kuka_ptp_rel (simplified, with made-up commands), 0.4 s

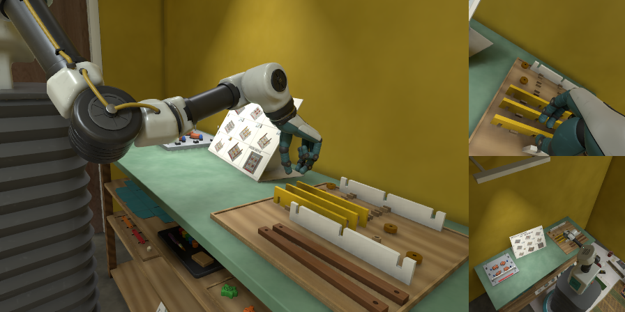R joints 11 37 96 24 -70 24, 496 -457 910, 2 1 -100, 95 -32 1, 17, tips 15 31 124, 24 63 125, 6 63 125, -10 40 66, -21 39 60. Torso joints 395. Base. Camera -89 -856 1126, 67 69 -27, 73 -68 5

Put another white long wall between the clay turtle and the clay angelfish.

PTP_REL {A1 -0.76, A2 12.32, A3 -11.26, A4 19.28, A5 10.52, A6 -14.07}
GRIP(17.1)
